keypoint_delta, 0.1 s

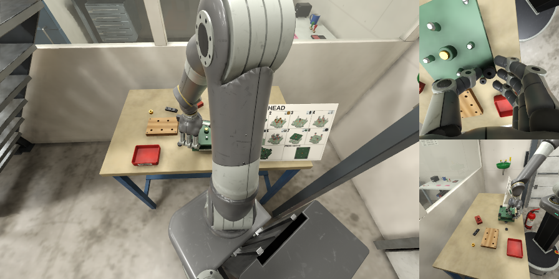R -77 672 470, 0 100 0, -30 0 -95, 31, tips 0 -27 175, 30 18 176, 0 27 179, -30 20 176. Base. Head -36 55. Camera 795, 0 82 57, 100 0 0

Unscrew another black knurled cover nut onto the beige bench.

R500500500521500494480500506t500499500i500503501m500500500r500502501 B500500500
